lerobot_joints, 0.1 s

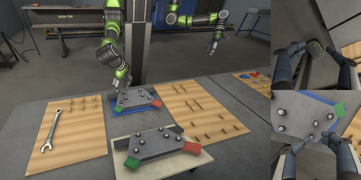R joints 14 19 64 32 -107 55, 536 -278 85, 1 0 -100, 39 -92 0, 29, tips 0 -24 146, 12 22 146, -12 22 147. L joints 52 -6 108 40 -97 101, 349 452 164, -1 0 -100, 83 -56 0, 55, tips 0 37 146, 12 -35 146, -12 -36 146. Torso joints 843. Base. Camera 1085 -386 537, -73 25 -63, 29 96 4
{"right_j1.pos": 14.3, "right_j2.pos": 19.3, "right_j3.pos": 63.8, "right_j4.pos": 32.4, "right_j5.pos": -106.7, "right_j6.pos": 55.3, "right_grip.pos": 23, "right_thumb_x.pos": 0.0, "right_thumb_y.pos": -23.8, "right_thumb_z.pos": 145.5, "right_index_x.pos": 11.5, "right_index_y.pos": 22.4, "right_index_z.pos": 146.3, "right_middle_x.pos": -11.5, "right_middle_y.pos": 22.2, "right_middle_z.pos": 146.9, "left_j1.pos": 52.2, "left_j2.pos": -5.7, "left_j3.pos": 108.0, "left_j4.pos": 40.2, "left_j5.pos": -97.5, "left_j6.pos": 100.6, "left_grip.pos": 44, "left_thumb_x.pos": 0.0, "left_thumb_y.pos": 36.6, "left_thumb_z.pos": 145.7, "left_index_x.pos": 11.5, "left_index_y.pos": -35.0, "left_index_z.pos": 146.2, "left_middle_x.pos": -11.5, "left_middle_y.pos": -36.2, "left_middle_z.pos": 146.4, "t1.pos": 842.9, "forward.pos": 0.0, "left.pos": 0.0, "turn_left.pos": 0.0}

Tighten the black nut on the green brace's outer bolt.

{"right_j1.pos": 11.8, "right_j2.pos": 20.8, "right_j3.pos": 62.3, "right_j4.pos": 21.3, "right_j5.pos": -112.8, "right_j6.pos": 33.9, "right_grip.pos": 23, "right_thumb_x.pos": 0.0, "right_thumb_y.pos": -24.5, "right_thumb_z.pos": 145.4, "right_index_x.pos": 11.5, "right_index_y.pos": 23.3, "right_index_z.pos": 146.3, "right_middle_x.pos": -11.5, "right_middle_y.pos": 22.7, "right_middle_z.pos": 146.9, "left_j1.pos": 52.3, "left_j2.pos": -5.7, "left_j3.pos": 108.1, "left_j4.pos": 40.2, "left_j5.pos": -97.5, "left_j6.pos": 100.6, "left_grip.pos": 44, "left_thumb_x.pos": 0.0, "left_thumb_y.pos": 36.5, "left_thumb_z.pos": 145.7, "left_index_x.pos": 11.5, "left_index_y.pos": -35.3, "left_index_z.pos": 146.2, "left_middle_x.pos": -11.5, "left_middle_y.pos": -36.3, "left_middle_z.pos": 146.4, "t1.pos": 842.8, "forward.pos": -0.1, "left.pos": 0.0, "turn_left.pos": 0.0}
